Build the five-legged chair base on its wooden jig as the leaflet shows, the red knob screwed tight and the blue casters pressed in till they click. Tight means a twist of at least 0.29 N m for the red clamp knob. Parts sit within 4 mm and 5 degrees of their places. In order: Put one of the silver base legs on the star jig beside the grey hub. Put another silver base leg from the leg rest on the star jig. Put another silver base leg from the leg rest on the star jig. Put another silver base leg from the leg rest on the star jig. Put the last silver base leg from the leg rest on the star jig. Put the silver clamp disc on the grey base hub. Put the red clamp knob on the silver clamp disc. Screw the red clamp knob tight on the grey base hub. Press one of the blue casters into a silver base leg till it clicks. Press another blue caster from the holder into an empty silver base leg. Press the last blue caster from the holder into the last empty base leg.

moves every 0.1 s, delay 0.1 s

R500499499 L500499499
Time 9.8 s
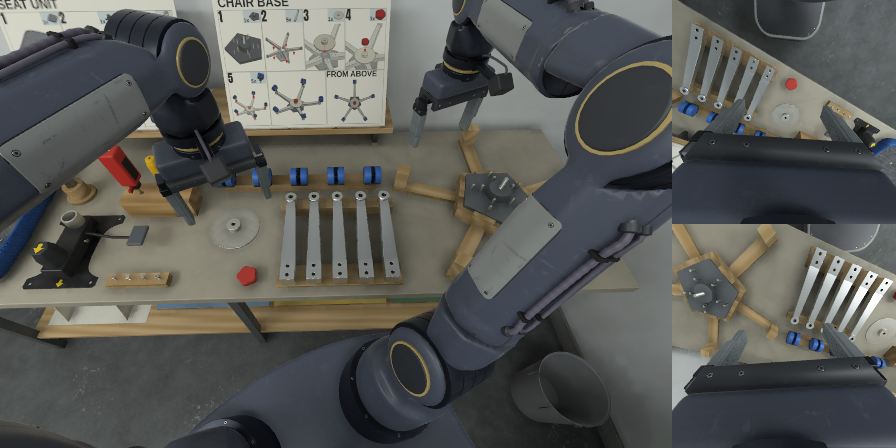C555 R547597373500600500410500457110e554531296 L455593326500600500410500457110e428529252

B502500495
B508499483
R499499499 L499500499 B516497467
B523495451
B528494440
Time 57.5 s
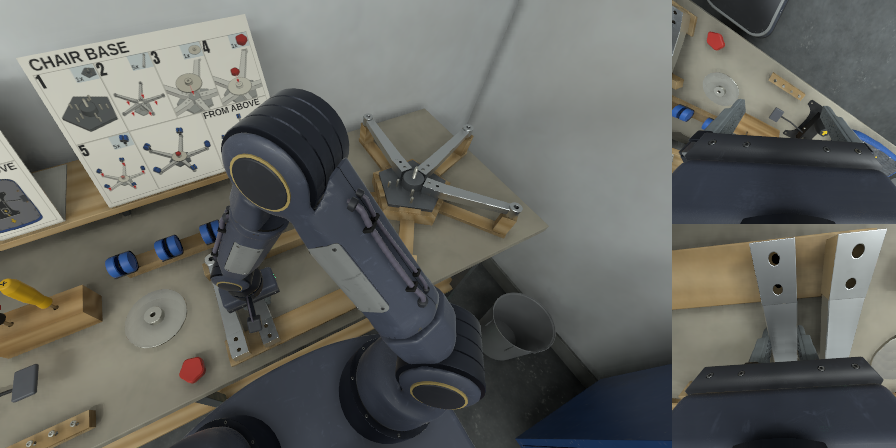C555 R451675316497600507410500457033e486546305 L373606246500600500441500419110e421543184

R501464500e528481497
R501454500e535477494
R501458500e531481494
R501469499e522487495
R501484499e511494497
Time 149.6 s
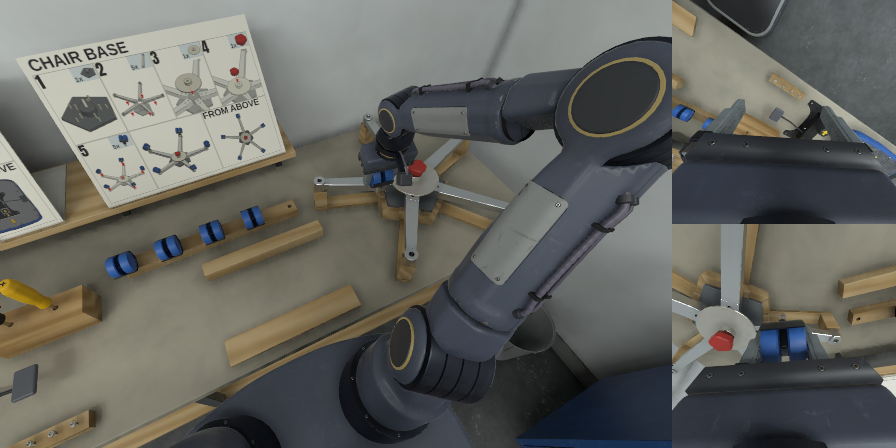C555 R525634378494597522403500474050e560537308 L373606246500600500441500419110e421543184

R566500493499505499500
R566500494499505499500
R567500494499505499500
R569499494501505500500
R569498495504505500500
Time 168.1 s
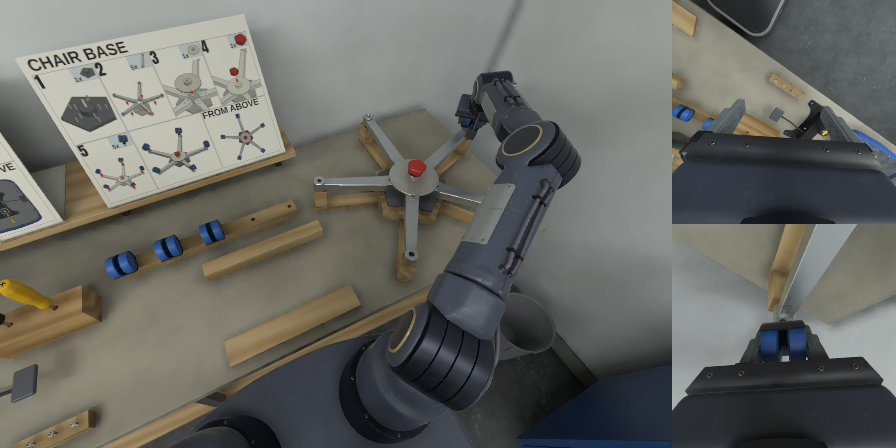C555 R600647449521582554406501535050e576582342 L373606246500600500441500419110e421543184

R500511499
R500514498499500501500
R500511498
R500506497
R500500497
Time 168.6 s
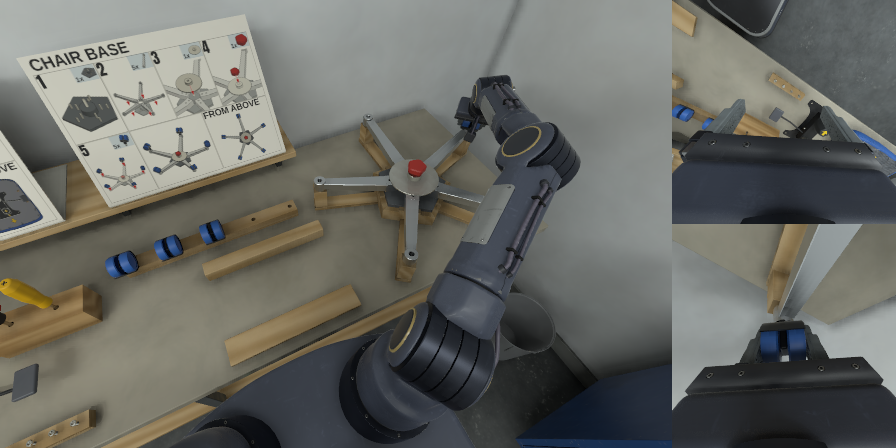C555 R600648450521581555406500535050e577583342 L373606247500600500441500419110e421543185

R500496497
R500493497
R500492497
hold
hold
R499496498499500500523
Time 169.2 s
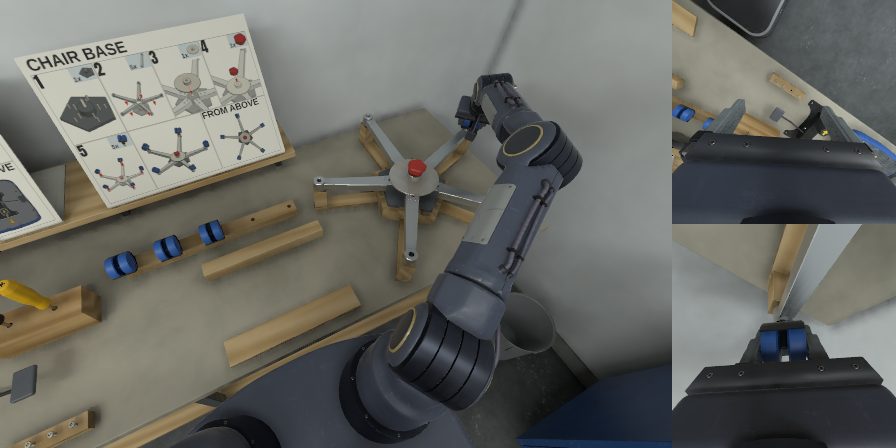C555 R600648449520582554406500535050e576582341 L373606246500600500441500419110e421543184

R499499499
hold
R499498498
R497493492
R495483487
R493470479e507469480
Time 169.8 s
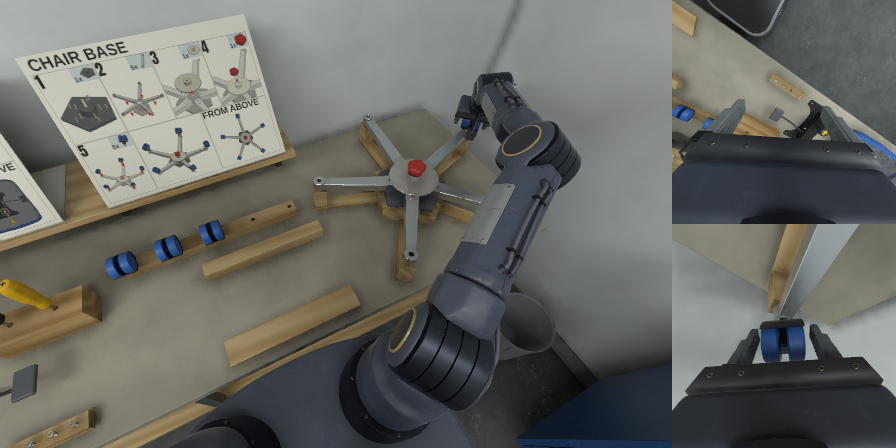C555 R599647449520582553406500535073e576582341 L373606246500600500441500419110e421543184

R489466473
R476473470498498501500
R461485470496496502500
R447495468491493503500
R439500465486492504500
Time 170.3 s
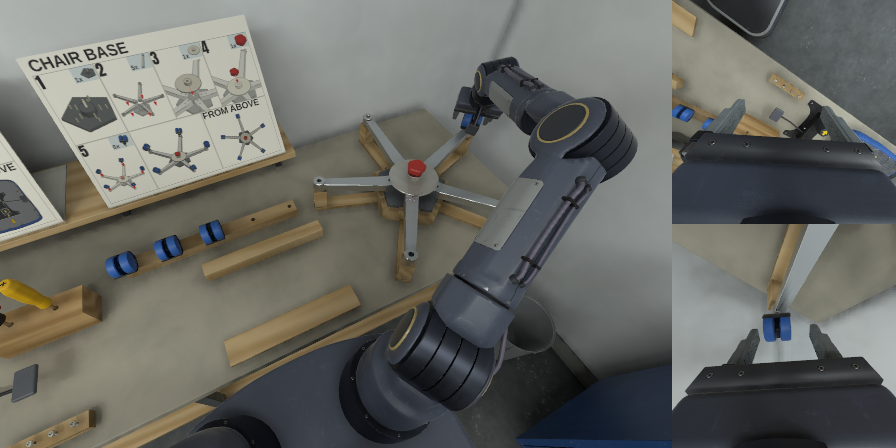C555 R590634436518583552405500532073e577564330 L373606246500600500441500419110e421543184

R437504464488492503500
R436506463492492502500e489481489
R436506464496491501500e489482488
R435505467498491501500e487483490
R435505466500491501500e485483491
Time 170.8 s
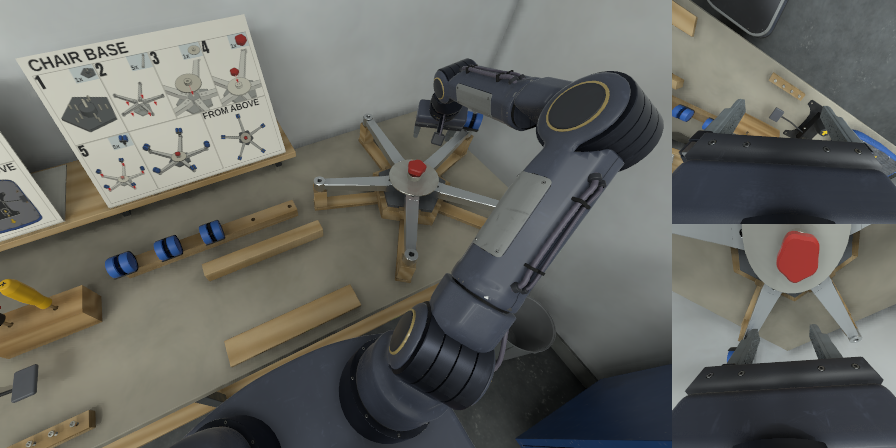C555 R558636419508591541402501518073e571553324 L373606246500600500441500419110e421543184

R437505464500492501500e485485492
R438504464500492500500e485487494
R440503466500492500500
R437505465500491500500
R435506464500491501500
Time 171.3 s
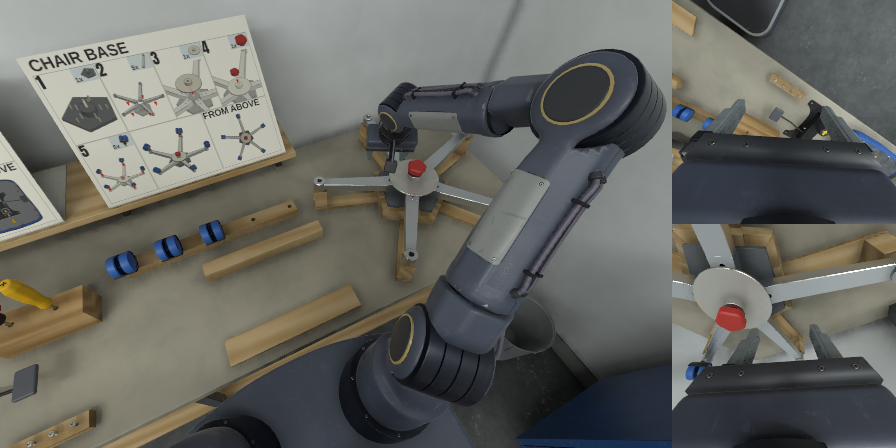C555 R526638401502591542400501504073e562545321 L373606246500600500441500419110e421543184

R436505465500491501500
R438503466500492500500e480501511
R439503468500492500500e478504514
R438504469500492500500e473506517
R437504467501491501500e469506517
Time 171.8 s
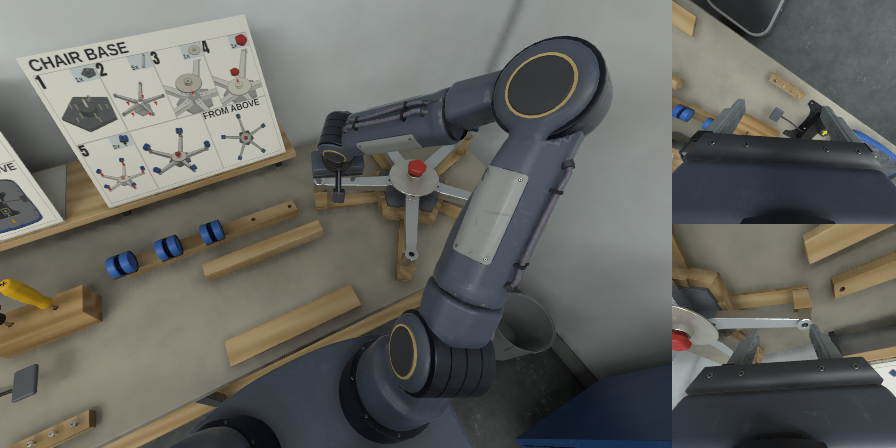C555 R493641384496591542401501489073e551544325 L373606246500600500441500419110e421543184

R438504466501491501500
R440504465500491501500
R439505466501492500500
R436503467506492502500e452509509
R435500469511491504500e449509503
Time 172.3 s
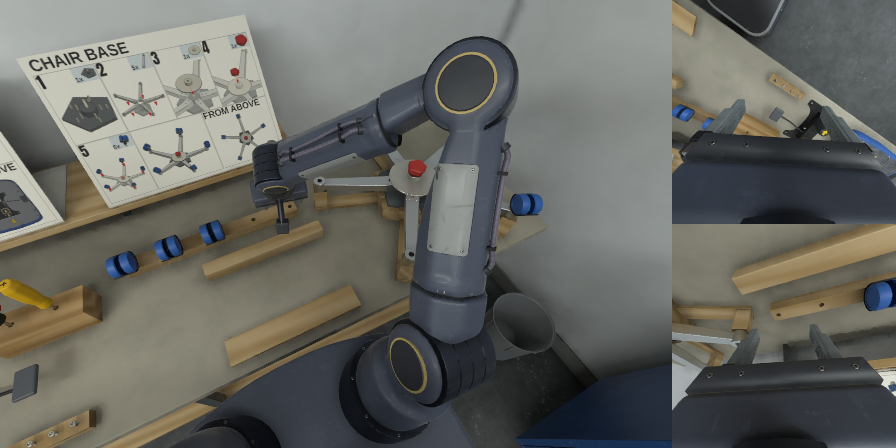C555 R461643367489590542403500474073e532548333 L373606246500600500441500419110e421543184

R437498470513491505500e448508497
R437498470512492505500e446510494
R447503478508493504500
R457510487504494502500
R474516498
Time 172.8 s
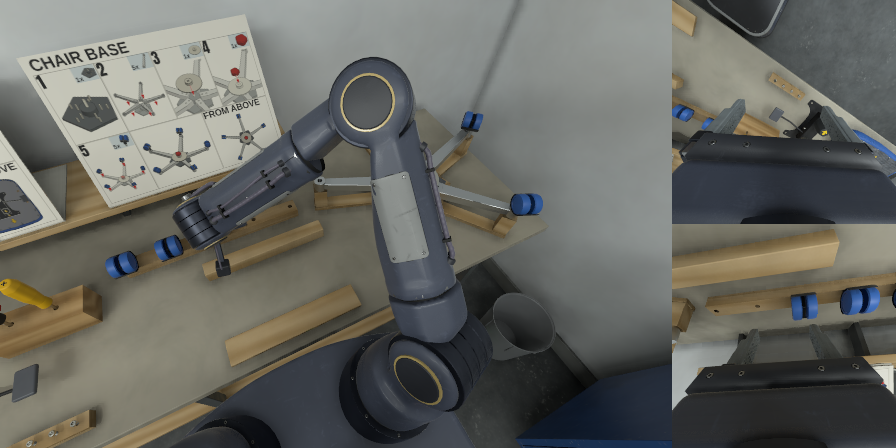C555 R428644352477580555408500460073e506553332 L373606246500600500441500419110e421543185

R483519505500498501500
R491519509
R494518510
R498510506
hold
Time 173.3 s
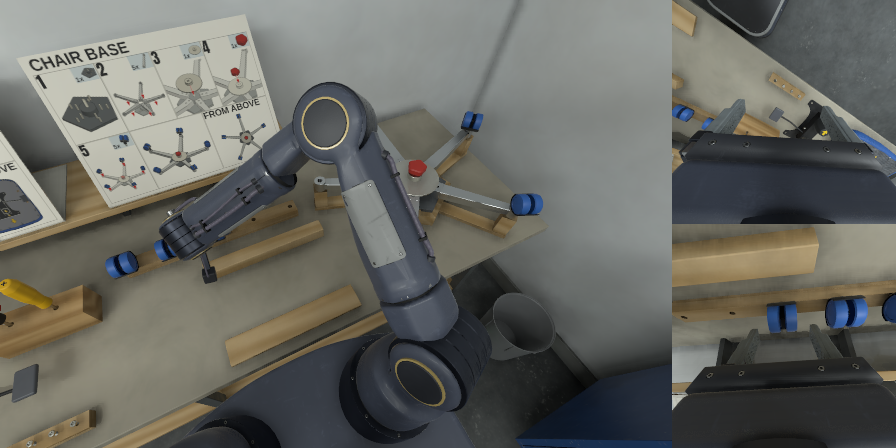C555 R419653354474579555410500457073e497561334 L373606246500600500441500419110e421543184

R502499500
hold
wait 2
R502500500
hold
R502500500
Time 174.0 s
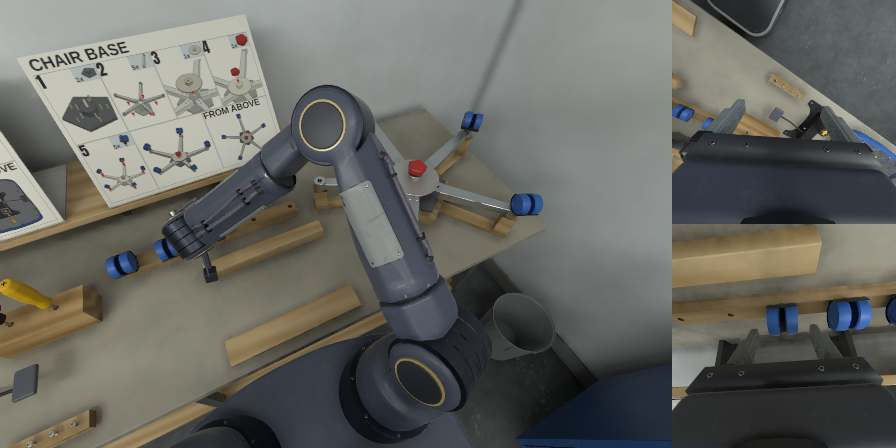C555 R419655355474579555410500457073e496562335 L373606246500600500441500419110e421543184

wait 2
R500506505
R498514510
R496521515
R494522516
R495522514500499500500
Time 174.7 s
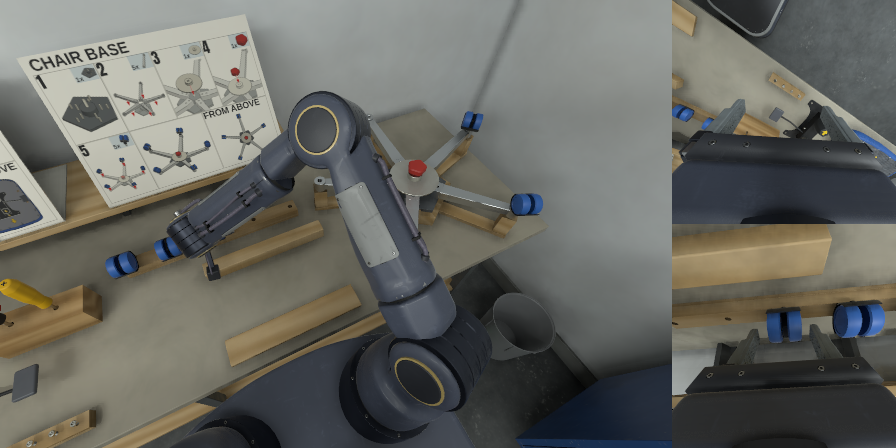C555 R417660359474579555410500457073e494566336 L373606246500600500441500419110e421543184

R497518511e496517508
R499510507
R501503503
hold
R501499499500500500460
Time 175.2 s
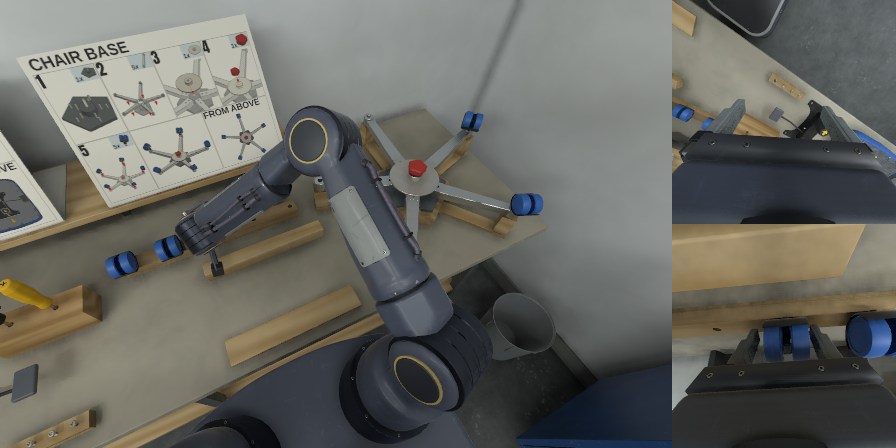C555 R416667364474580555410500457073e492572339 L373606246500600500441500419110e421543184

R501499499500500500460
R501499499500500501460
hold
R501499500501500500460
R502499500501500500460
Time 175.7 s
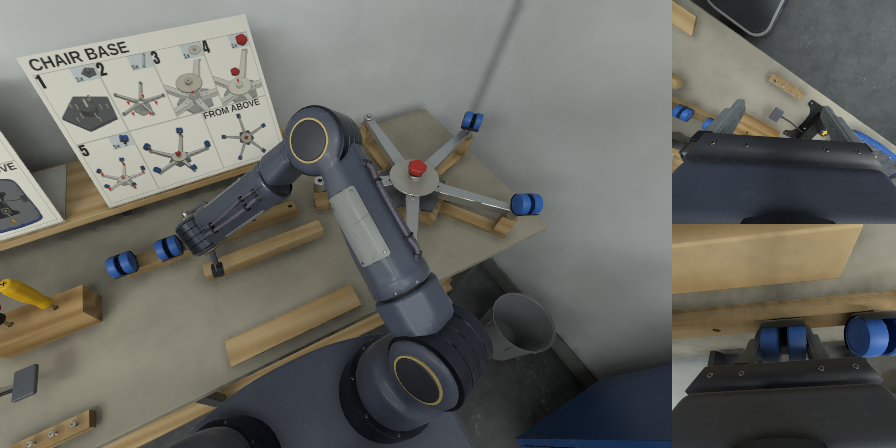C555 R415667364473579555410499456050e493572339 L373606246500600500441500419110e421543184

R502498501500500500490
R502493501500500500490
R502486501500501500490
R502478500
R502472499
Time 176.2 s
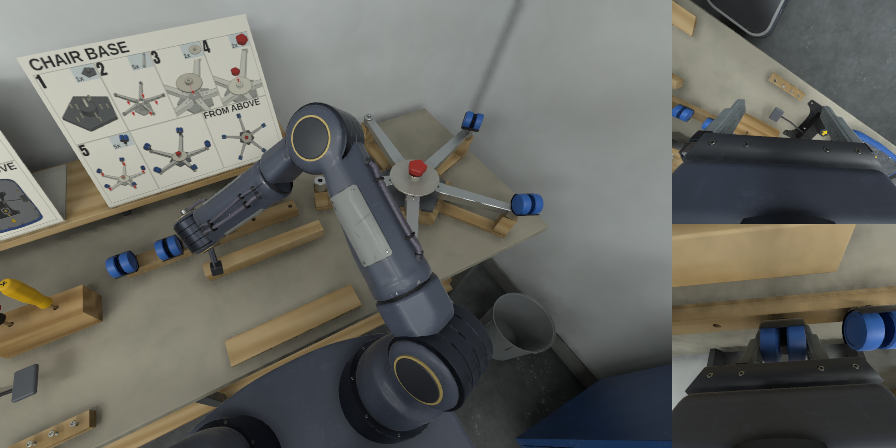C555 R416664364473580554410499457050e493571339 L373606246500600500441500419110e422543184

R501466499
R500463499
R500469499
R501478500
R500488500
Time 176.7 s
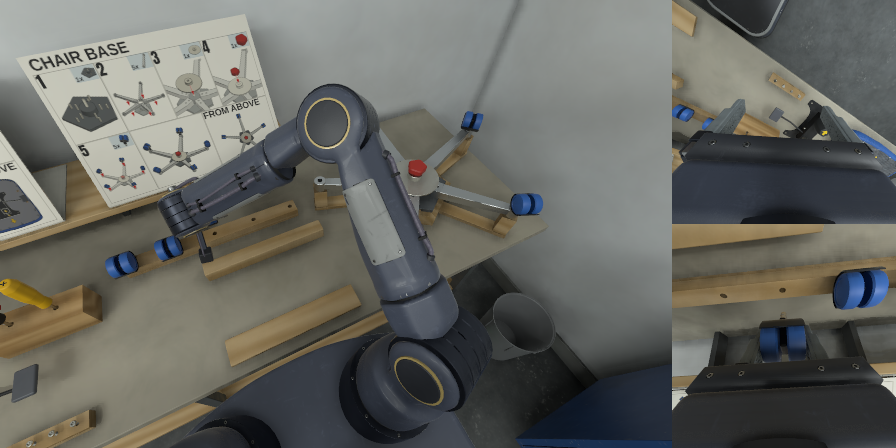C555 R415649364473579555410500457050e498562336 L373606246500600500441500419110e421543184

hold
hold
hold
R509495505500501500500
R518489512500502500500
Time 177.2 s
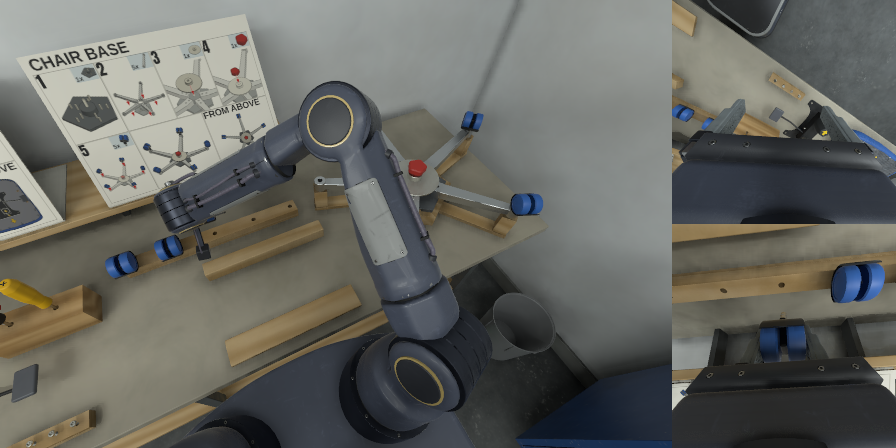C555 R415647364474579555410500457050e499561335 L373606246500600500441500419110e421543184

R532483521500505500500e527490505
R543480526499507500500
R556480530499508499500
R562484530499508499500
R568490528499509499500
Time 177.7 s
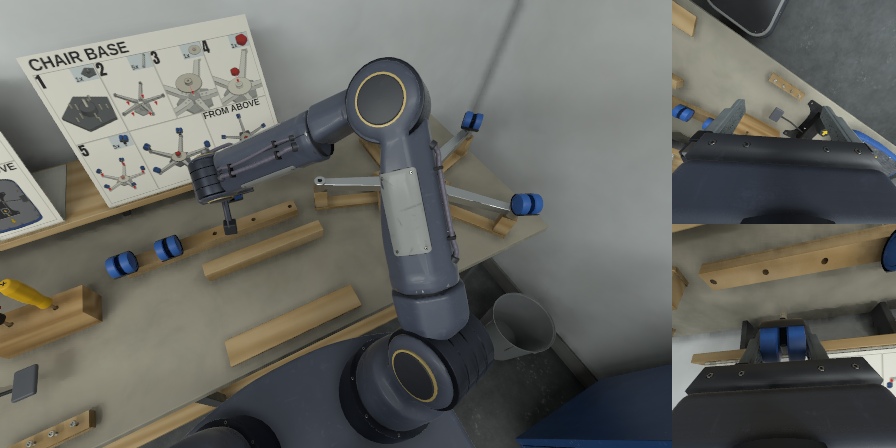C555 R436639376480580557406500466050e514555337 L373606246500600500441500419110e421543184

R569497524499509500500e545487494
R567500521500509500500e542489492
R566500521500509500500e538490489
R565499526499508499500e535492488
R564498532499508499500e532496491
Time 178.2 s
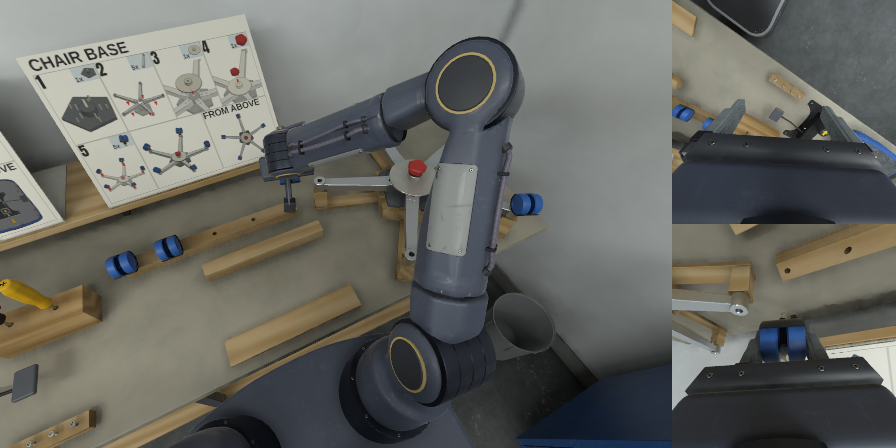C555 R470638389489581558402500482050e536548332 L373606246500600500441500419110e421543184

R560499542499509500500
R554499549499509500500
R547498557499508500500
R538496560500507500500
R534495562500507500500
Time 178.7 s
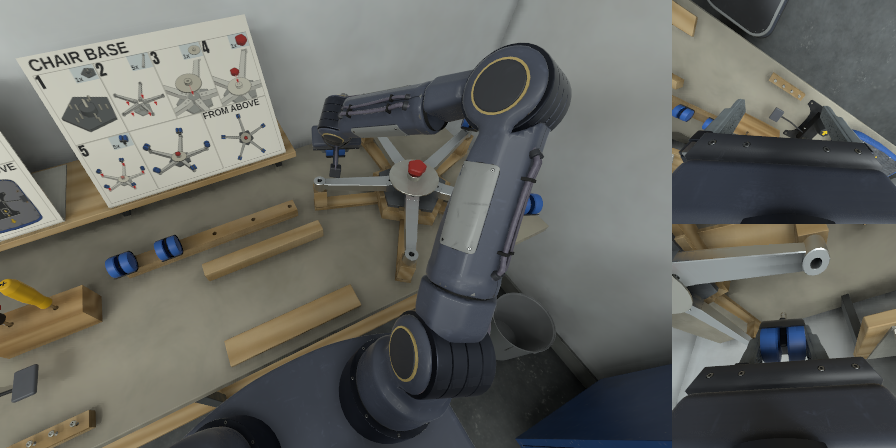C555 R498637413498582557400500496050e548549332 L373606246500600500441500419110e421543184

R532495562500507500500e504529525
R531495560500507500500e501533526
R531494560500507500500e496536526
R528493557501506500500e490538526
R525494553501505500500
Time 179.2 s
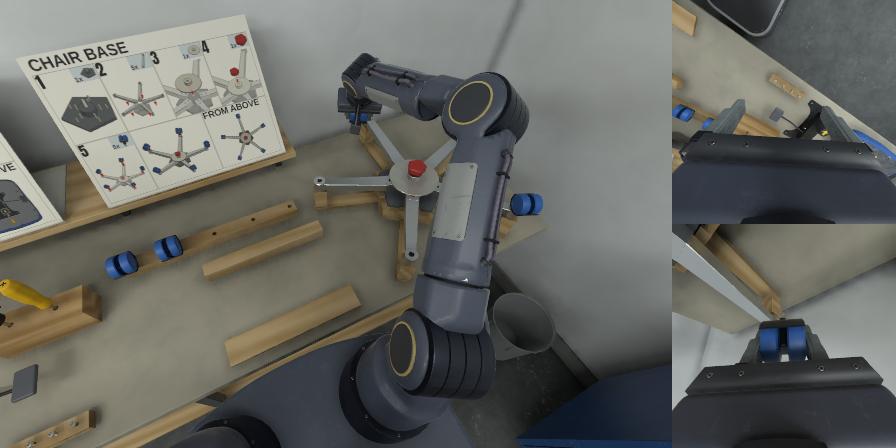C555 R514635445505583556400500508050e549565344 L373606246500600500441500419110e421543184

R521497544500505499500
R517500536500504500500
R510504522501503500500
R506509511
R501512503
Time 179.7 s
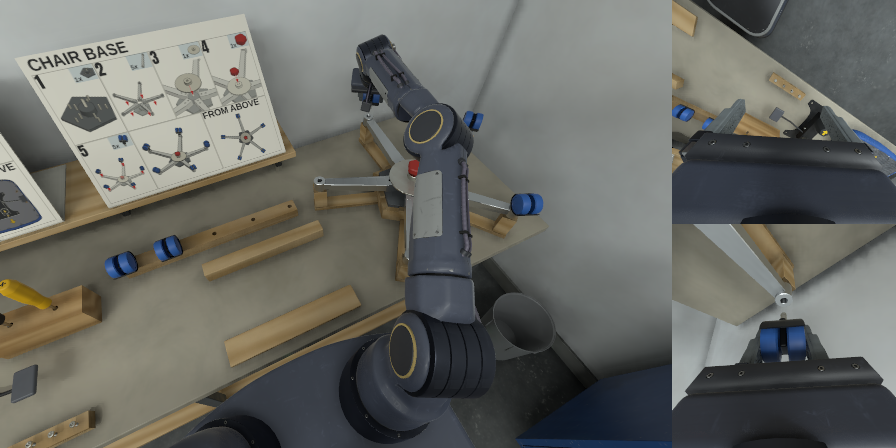C555 R524636463508583555401500515050e540584355 L373606246500600500441500419110e421543184

R500513499
R500510498
hold
R500499499
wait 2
R499500497
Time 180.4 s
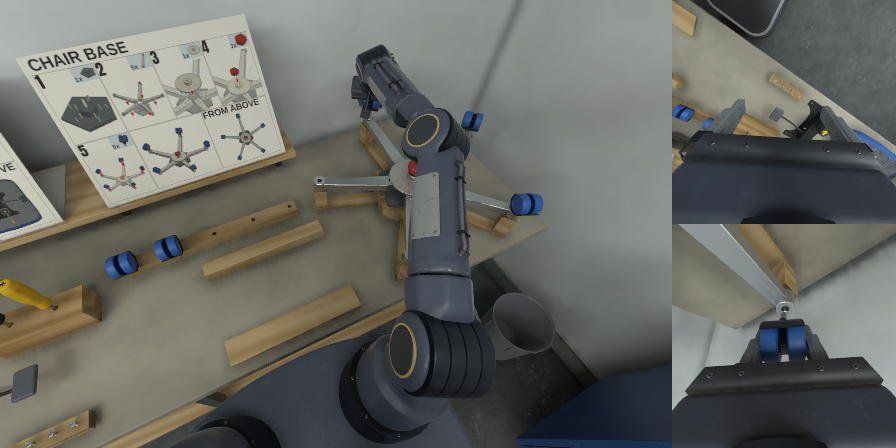C555 R524641464509583556401500515050e540587356 L373606246500600500441500419110e421543184

R498502495
R498505495
R499508497
R500507498
R500504498
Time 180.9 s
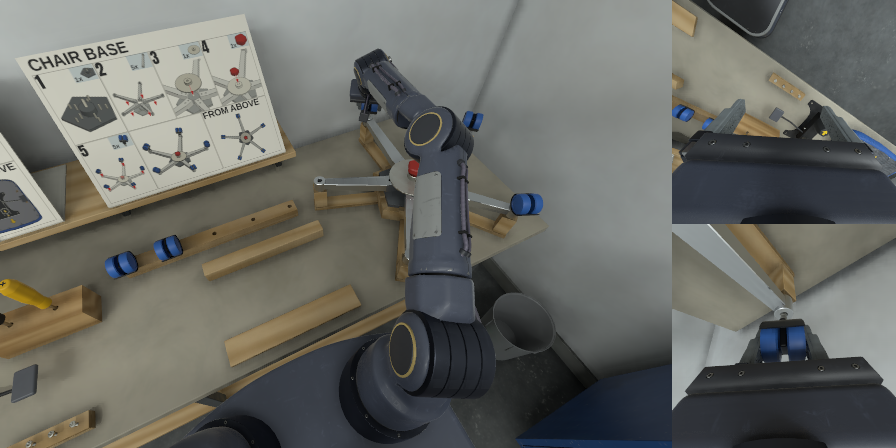C555 R523643463509582556401500515050e541586355 L373606246500600500441500419110e421543184

hold
hold
R500504498
R501508498
R501511499
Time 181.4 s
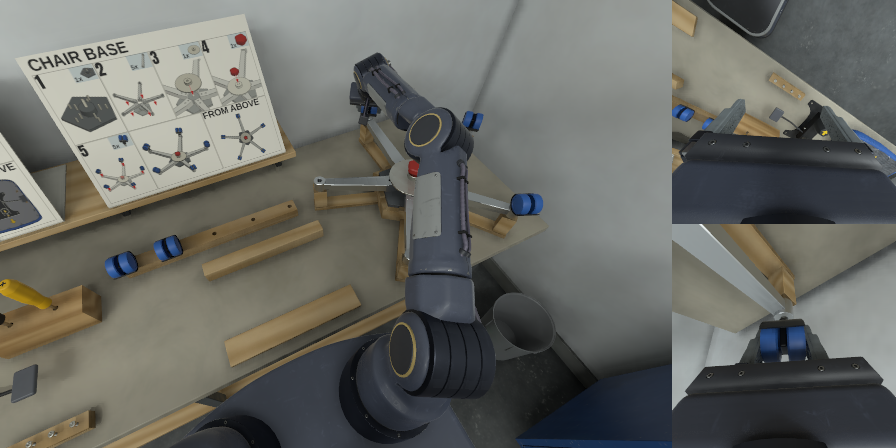C555 R523645463509582556401500515050e541586356 L373606246500600500441500419110e421543184

R501511499
R501511499
R501513498
R501509498
R501504498
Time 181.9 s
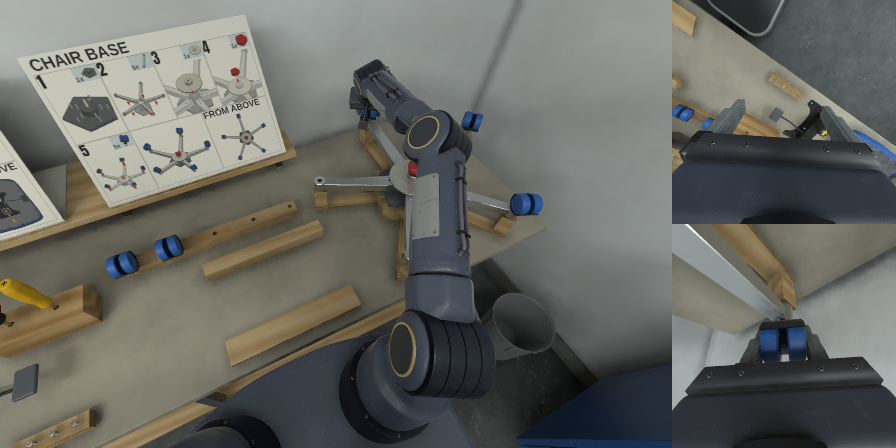C555 R523648464509582557401500515050e541588357 L373606247500600500441500419110e421543185

R501499498
R501494498
R501492497
R501491497498500500500
hold
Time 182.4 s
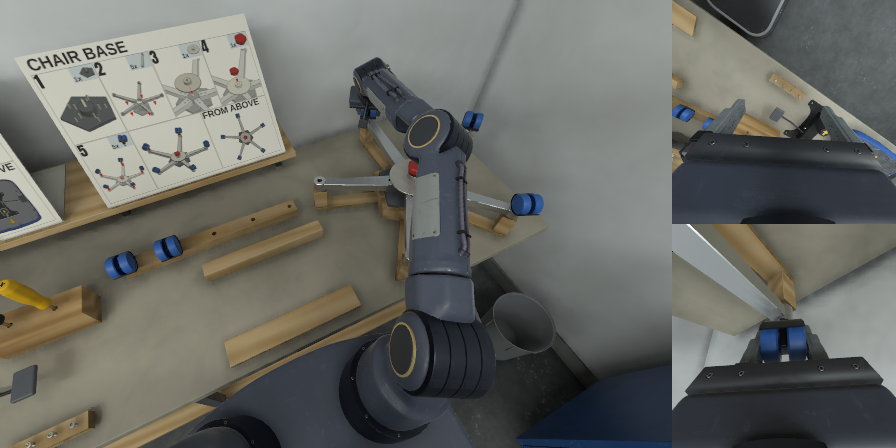C555 R523647463508582556401500515050e541587355 L373606246500600500441500419110e421543183

hold
hold
hold
hold
R501496497500500499523
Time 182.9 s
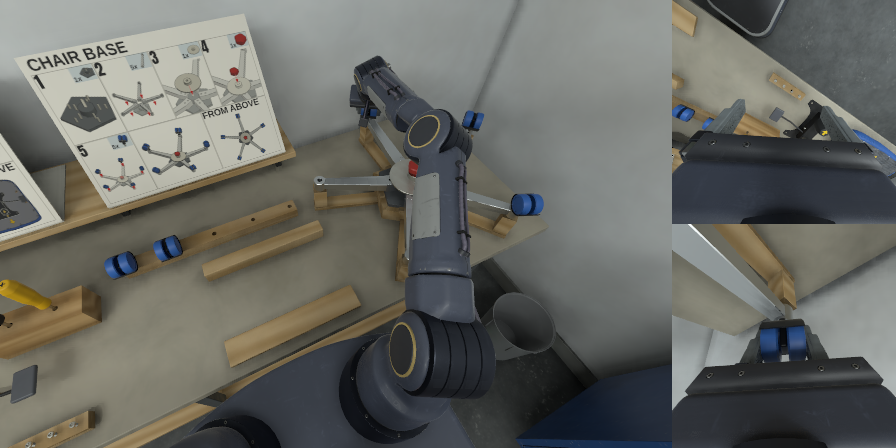C555 R523647463508583555401500515050e541587355 L373606246500600500441500419110e421543183

R501499497
R501500497
R500496496
R498494491
R498485487
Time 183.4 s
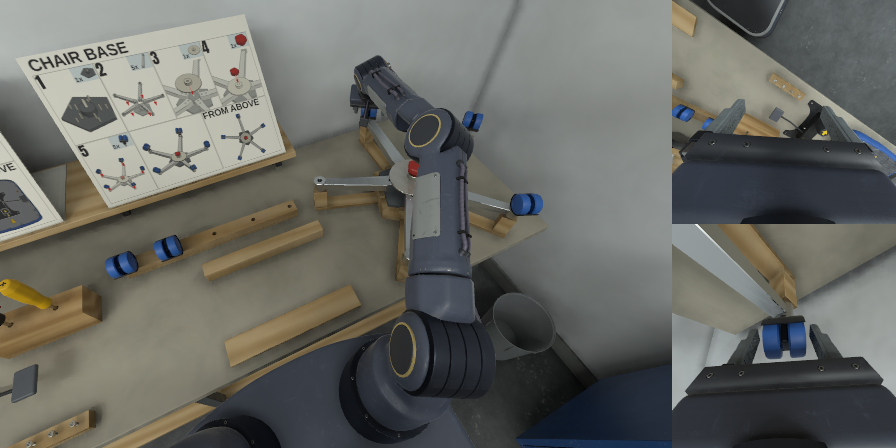C555 R523646463509583556401500515073e541586356 L373606246500600500441500419110e421543184

R498471480e514472488
R495464474
R487474464497498501500
R477492455494496501500
R469505445489494501500
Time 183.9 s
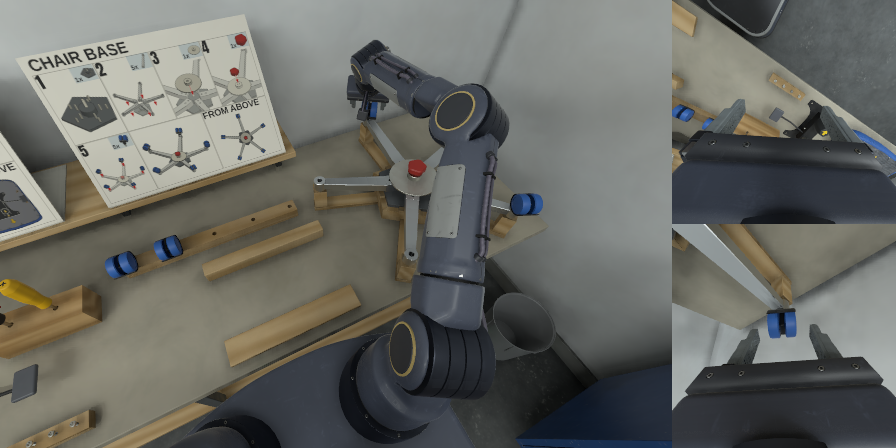C555 R519633449507584554401500513073e547572349 L373606246500600500441500419110e421543184

R464511439486493501500
R462514437488492501500e504483488
R460515439493492501500e502483487
R458514442497492501500e496483488
R454512444499492500500e489485490
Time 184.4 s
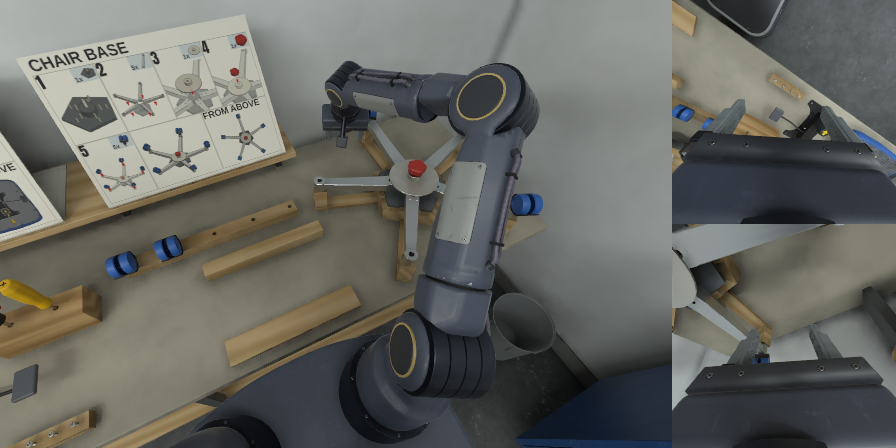C555 R500639420501591541400500501073e549560341 L373606246500600500441500419110e421543184

R451510446500492500500e484487493
R448509448500493500500e479490496
R446506450500493501500e474494499
R444503452500493500500e470497500
R444500455501493500500e467499501
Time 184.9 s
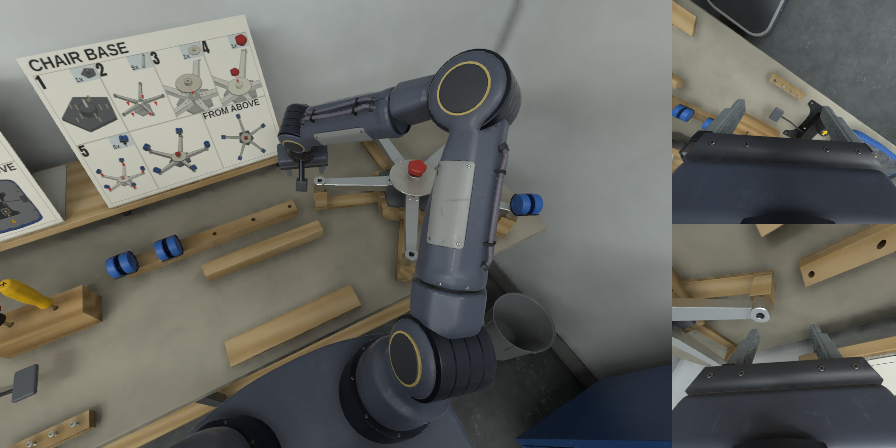C555 R474644393495591541401500487073e540554338 L373606246500600500441500419110e421543184

R442499456501493500500e464501501
R444499457500493501500
R444500457500493501500
R444500455501493501500
R445501455502493500500e457507495
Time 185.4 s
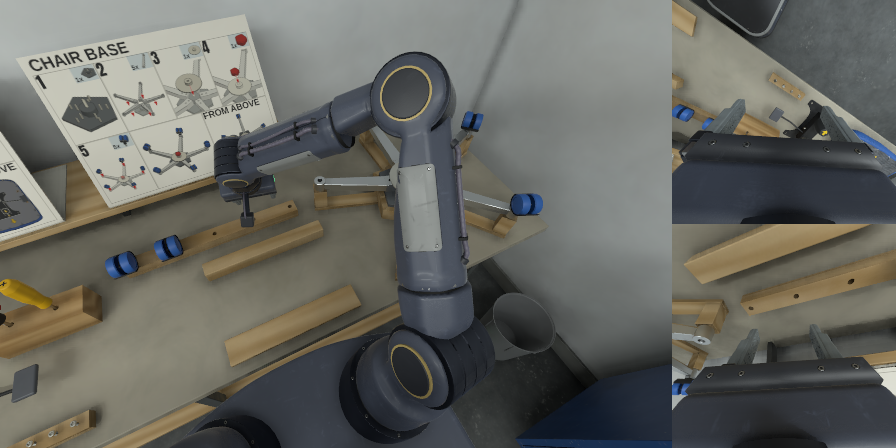C555 R444644371490591541403500475073e521554338 L373606246500600500441500419110e421543184

R443499457505493502500e454508490
R440499458510493504500e449507483
R440498459513493505500e448506476
R442498460513493506500e448509473
R449502467509494504500e456513477
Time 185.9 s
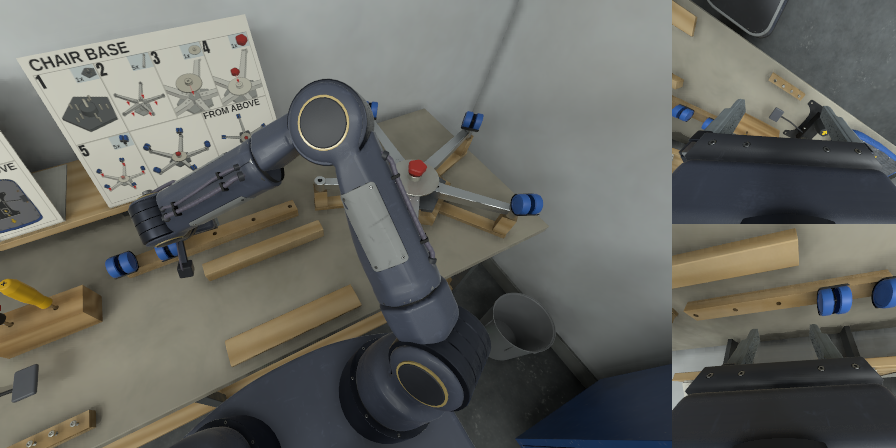C555 R414644349480583552407501464073e496558331 L373606246500600500441500419110e421543184

R455508474505495502500e461519483
R468515487501497501500
R480519498500498501500
R490520507
R495518508
